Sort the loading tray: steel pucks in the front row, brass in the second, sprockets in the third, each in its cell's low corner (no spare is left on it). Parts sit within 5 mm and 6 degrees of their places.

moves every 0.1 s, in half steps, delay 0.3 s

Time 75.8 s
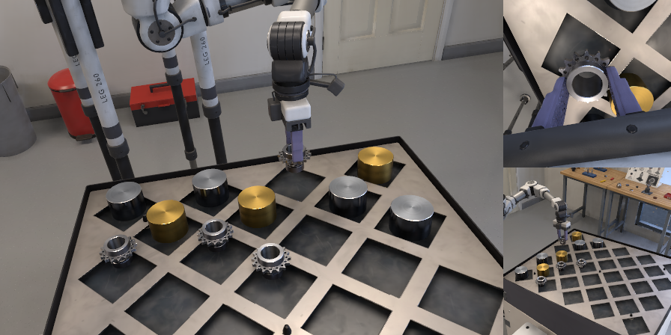C541 R510648426501599488515488402045e522594524

R512490423
R512492425
R512496429
R509512441
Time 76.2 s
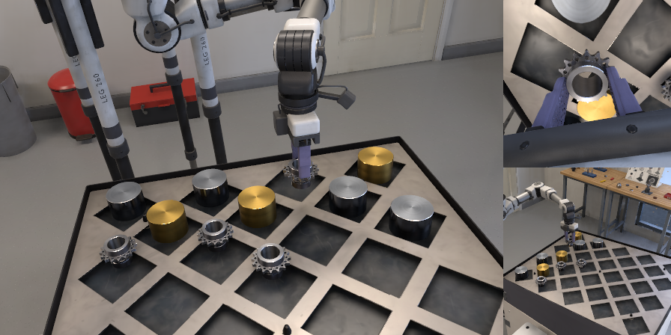C541 R512645413501599488515488402045e524592509

R506532453
R504546472
R503548486
R502542494
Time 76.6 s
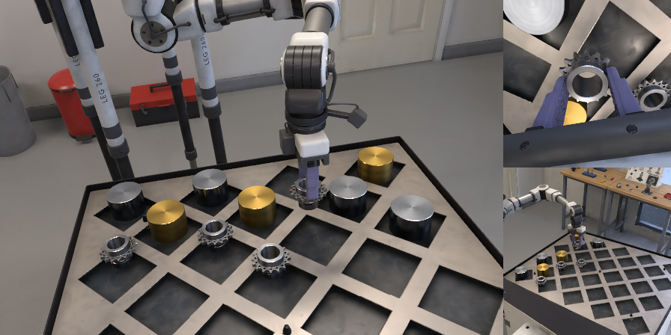C541 R514647397501599488515488402045e524592495

R502534496
R500522498
R500514500
R500506500
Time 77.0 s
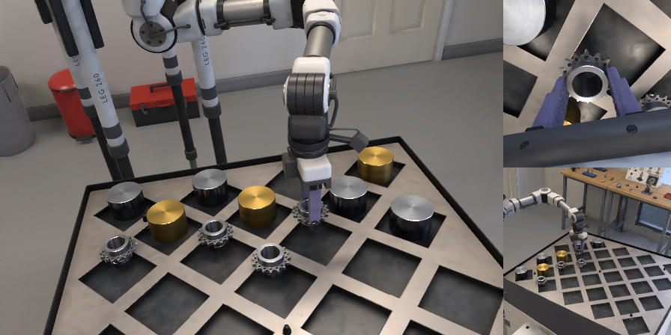C541 R515656394501599488515488402045e524597491

hold
hold
hold
hold
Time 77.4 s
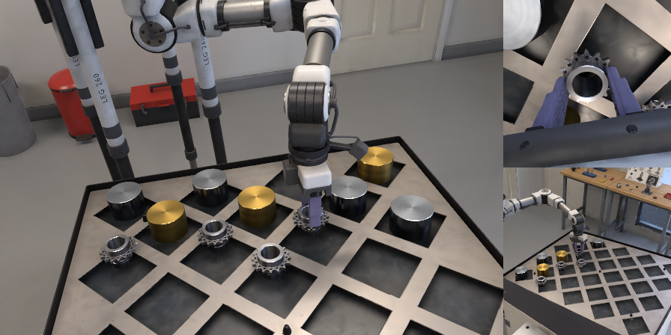C541 R515659394501599488515488402045e524598491

R500498502
hold
R498500506
R499500508
R499502508
R498504504
R500504502
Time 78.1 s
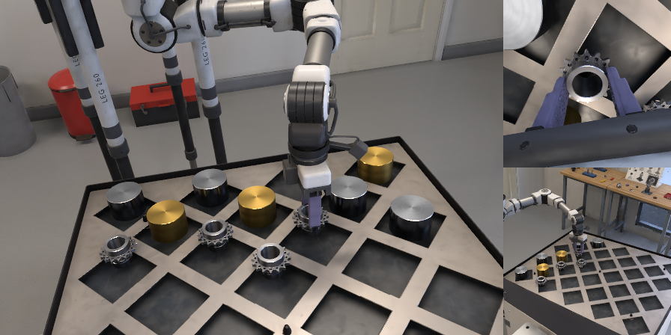C541 R515659395502599488515488402045e524598491

R500502500
R500500500
R500500500
hold
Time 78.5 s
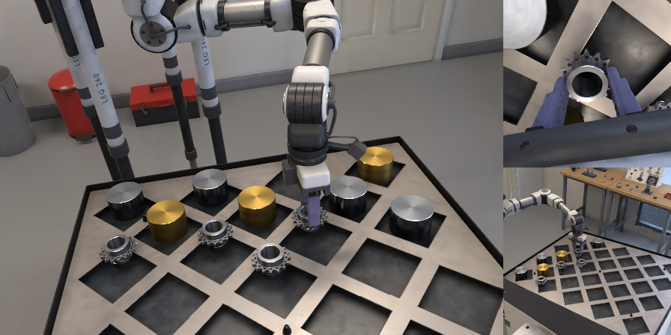C541 R514660395502599488515488402045e525599492

hold
hold
R500502500500500500519
hold
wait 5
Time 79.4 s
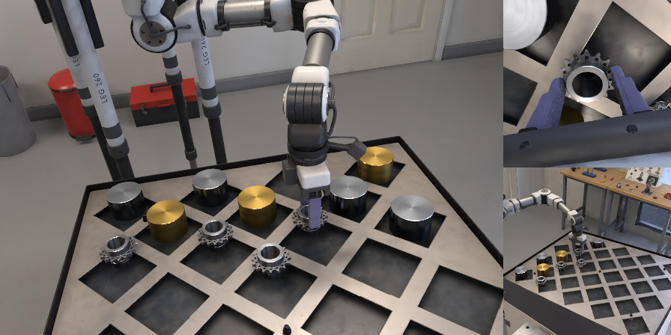C541 R514660395502599488515488402055e525599492

hold
R500490502
R500480504
R505464510
R513456517500500500509
R535466529
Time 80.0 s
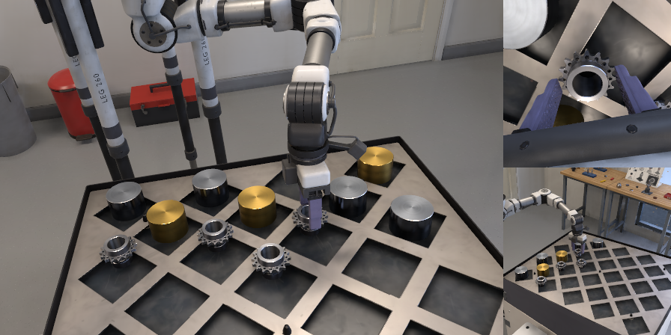C541 R514659395502599488515488402064e525599492

R554484542500500500524
R567500553
R569508555500500500530
R564522547
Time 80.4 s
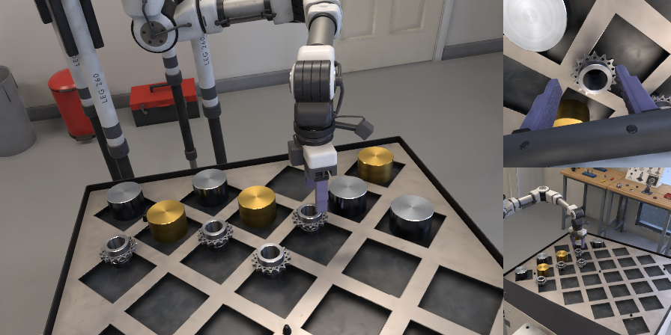C541 R519652400502599488515488402064e525595496

R553538534
R531552515
R512558501
R500548496
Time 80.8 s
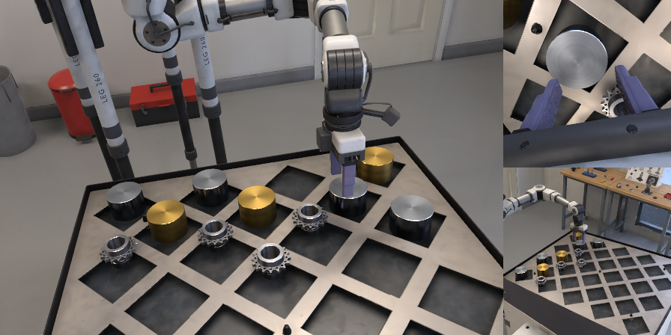C541 R532655410502599487515487402064e525597507

R500532496
R500514498
hold
hold
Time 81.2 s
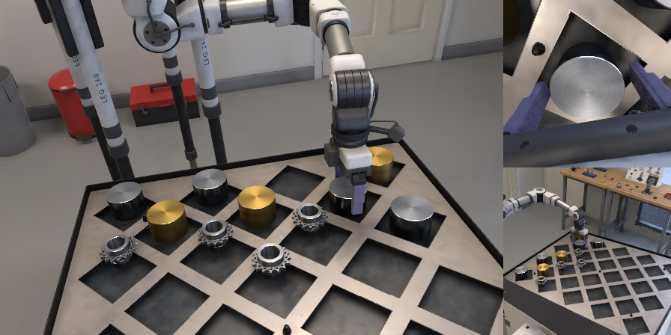C541 R535665411502599488515488402094e525602508

R500500500500500500460
R500500500500500500460
R500500500500500500460
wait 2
R500498500500500500460
R500498500500500500490
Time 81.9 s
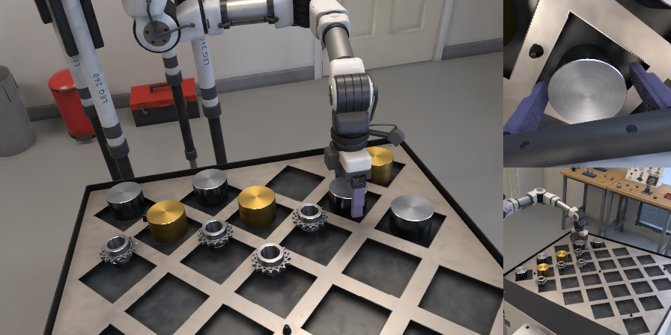C541 R535666410502599488515488402094e525603508

R500498500500500500490
R500498500500500500490
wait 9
R500492500
R500486500
R500476502
R500462504
R497446506
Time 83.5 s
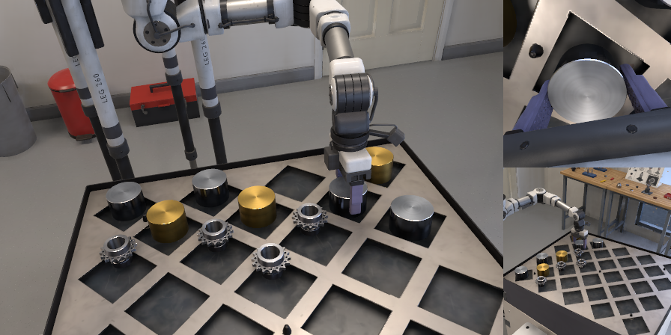C541 R535666410502599488515488402075e525603508

R491432513
R480444522e498486520
R466460531e497492532
R455482540e495496541
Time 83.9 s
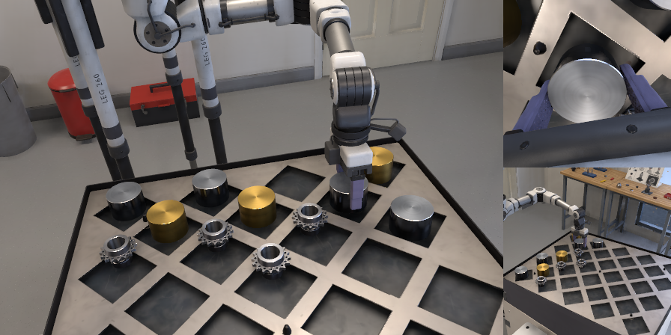C541 R535662411501599488515488402075e525600508

R451490542e493492543
R447494542e493498539
R447494542e491492539
R447494542e491494539
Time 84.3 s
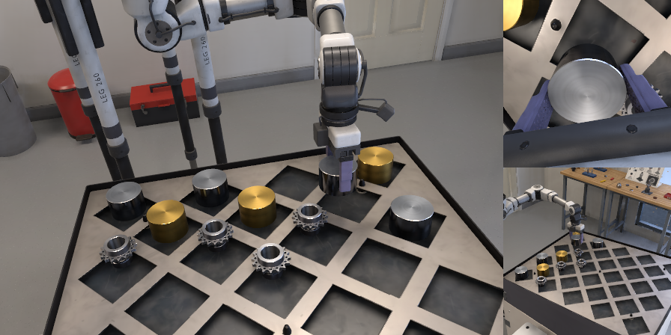C541 R529655416502599488515488402075e524598514

R447496542e491496539
R449498540e491496535
R455504536e492502527
R468516525e495510516
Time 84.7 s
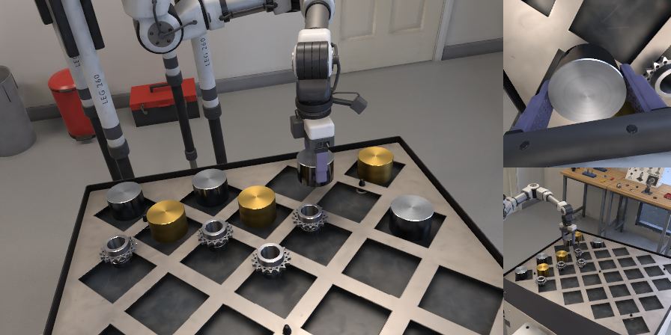C541 R519657425502599488515488402075e523598523

R479526514e497510508
R490530505e500516500
R498522500
R500510498
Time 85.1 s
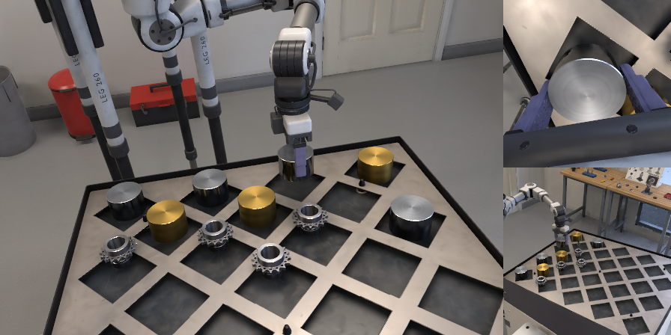C541 R510659431502599488515488402075e522599528

R498506502
hold
hold
hold
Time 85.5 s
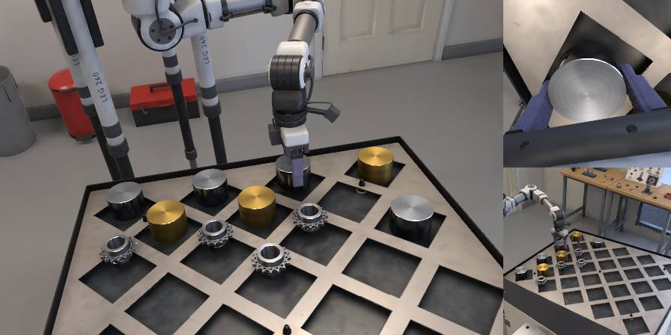C541 R509667432502599488515488402075e522603528

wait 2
R498490502
R498490504
R499492508
R499492510
R499496508
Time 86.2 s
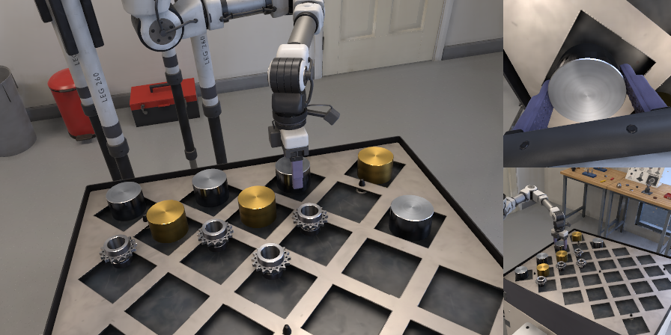C541 R509667432502599488515488402075e522603528

R498498504
R498498502
R500494502
hold
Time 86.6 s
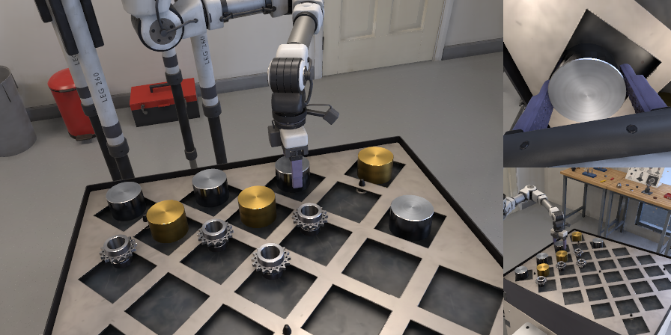C541 R509668433502599488515488402075e521603530

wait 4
R500490502
hold
hold
hold
R498488502
hold
hold
hold
R500498500500500500515
hold
hold
hold
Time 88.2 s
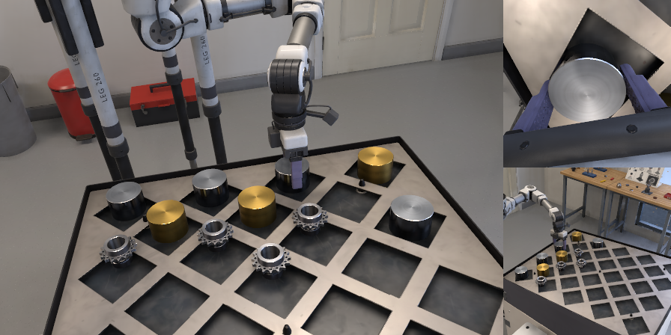C541 R509669433502599488515488402075e521604530

hold
hold
hold
hold
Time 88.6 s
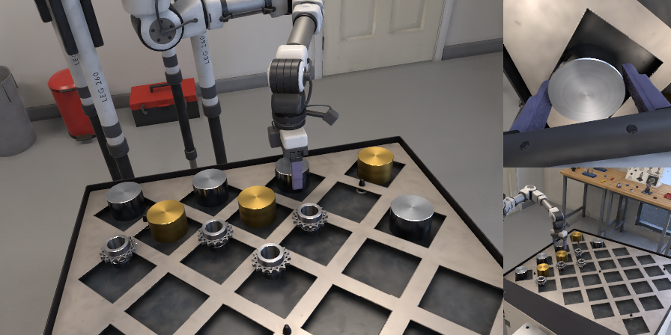C541 R509669433502599488515487402080e521604530

hold
hold
hold
R500502500
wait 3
R500498502
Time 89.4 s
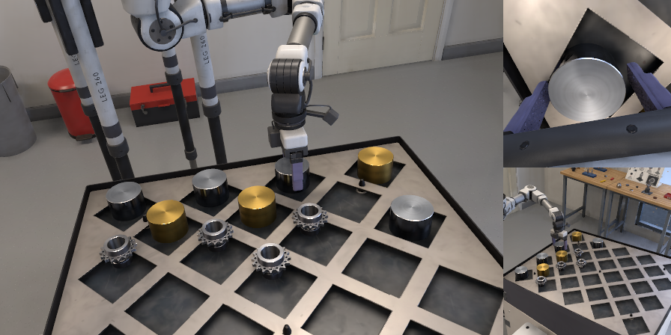C541 R509669433502599488515488402090e521604530

R498492502
R498478502
R500464504
R504450506e495482510
R513446509
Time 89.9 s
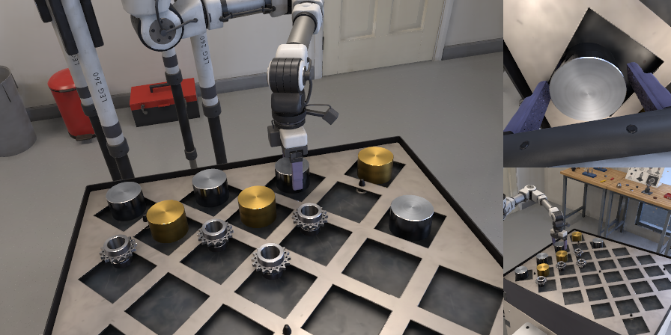C541 R508668434502599488515488402090e521604530

R537458509
R563474507500500500503
R579492506
R587498505
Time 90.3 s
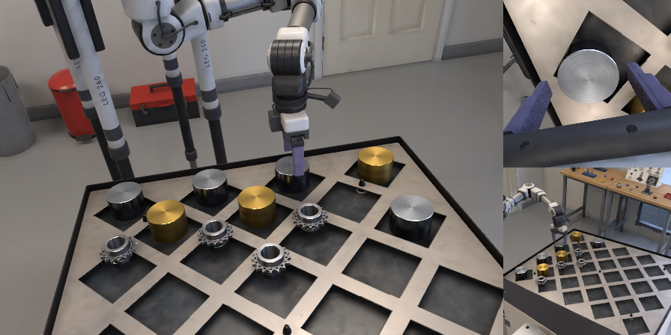C541 R510658435502599488515488402090e520600532

R589500505
R591500507
R591498507
R589498507
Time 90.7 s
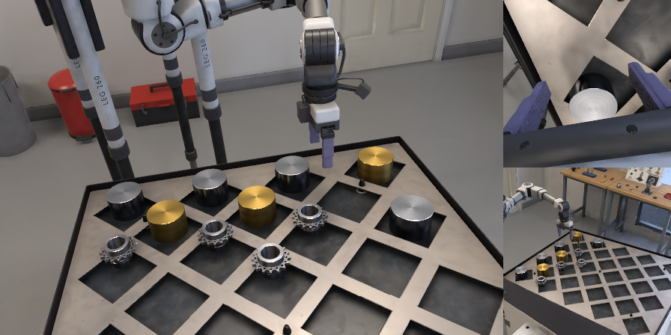C541 R524656436501599488515488402093e520599534

R583502505
R575510504
R554530500
R530548496
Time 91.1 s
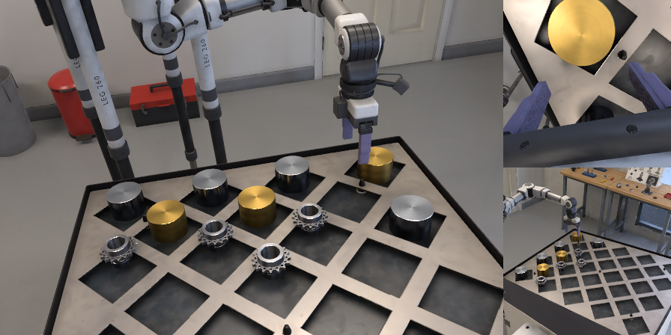C541 R542656437501599488515488402093e520600532

R511552493
R505544494
R500532498
R500520498
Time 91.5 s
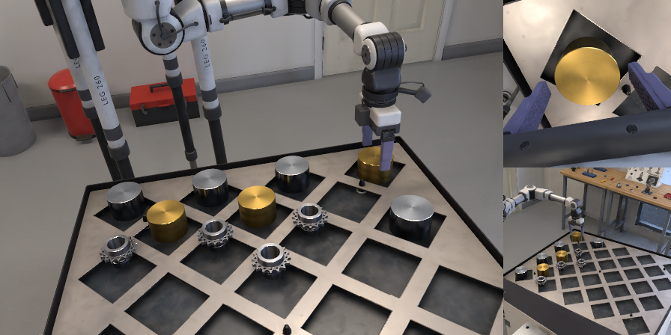C541 R554661437501599488515488402093e521603529

R500508500
hold
hold
R500500500500500500460
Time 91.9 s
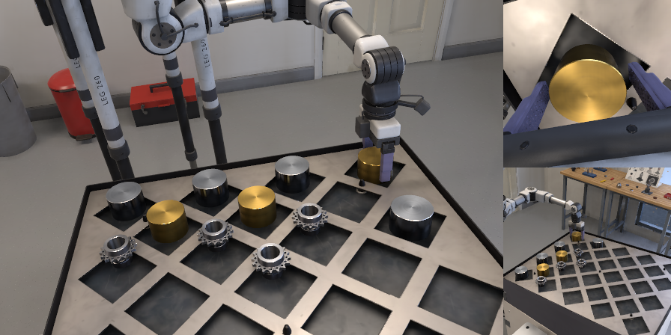C541 R554669436502599488515488402093e522607529

R500500500500500500460
R500500500500500500460
hold
R500500500500500500460
R500500500500500500460
R500500500500500500490
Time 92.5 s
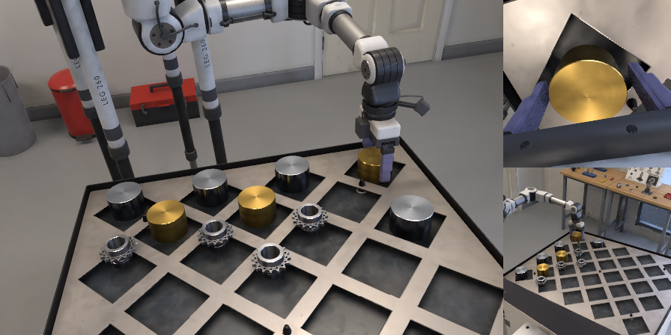C541 R554669436502599488515488402085e522607529

R500500500500500500490
R500500500500500500490
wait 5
R500496500
R498490500
R498478502
R498466504
R498448504
R496440502
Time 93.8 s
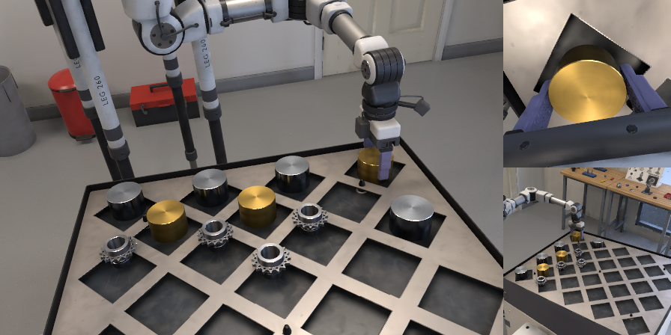C541 R554669436502599488515488402075e522607529

R487430491
R476440478
R465454463
R458476457
